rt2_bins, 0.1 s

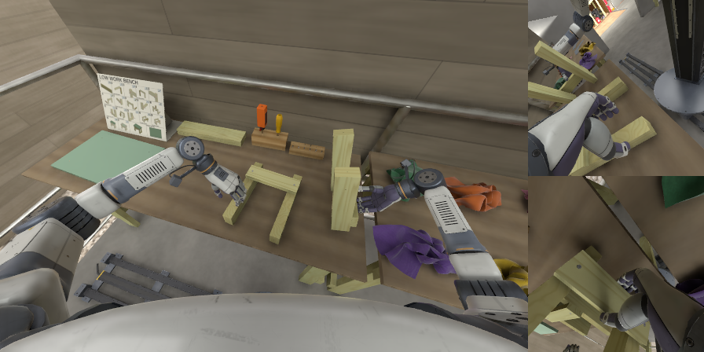R 486 -347 102, 12 98 -14, -2 -14 -99, 57, tips 22 18 126, 21 91 126, 4 90 128, -13 95 122, -28 95 107. L 454 126 132, 0 0 -100, 40 92 0, 58, tips 15 -11 124, 21 -83 126, 4 -83 125, -12 -83 121, -27 -86 109. Base. Head 0 52. Camera 126 -1 685, 62 0 -79, 0 -100 0

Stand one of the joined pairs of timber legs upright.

0 125 128 126 135 128 120 142 128 128 128 128 128 128 128 128 128 128 128 128 128 128 128 128 128 128 128 128 128 102 128 128 128 128 128 128 128 128 128 128 128 128 128 128 128 128 128 128 128 128
